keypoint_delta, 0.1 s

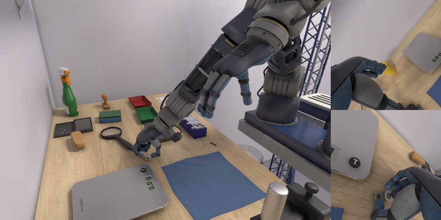R -57 425 559, 0 100 0, -100 0 7, 15, tips 14 20 91, 14 59 91, 5 37 63, -9 34 55. L 113 151 357, 0 100 0, 93 0 38, 81, tips 13 10 103, 18 -89 104, 3 -89 105, -11 -90 102. Camera 436, 0 42 91, 100 -1 0

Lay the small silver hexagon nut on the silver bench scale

R500513500494500499506500499t501504500i501495500m500500500r500500500 L500500500500500500500500500
